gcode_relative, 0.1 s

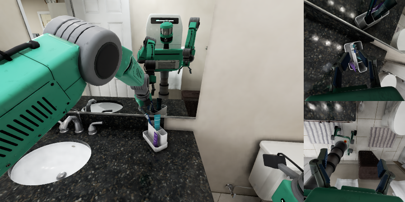R 284 -162 224, 0 0 -100, 0 -100 0, 116. L 743 243 187, 45 4 -89, 68 -66 31, 26. Base. Camera 132 26 546, 87 26 -42, 28 -96 0

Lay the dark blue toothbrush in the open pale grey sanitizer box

T2 G91 G1 X1.9 Y-1.2 Z-10.2 A0.0 B0.0 C0.4 S25.8
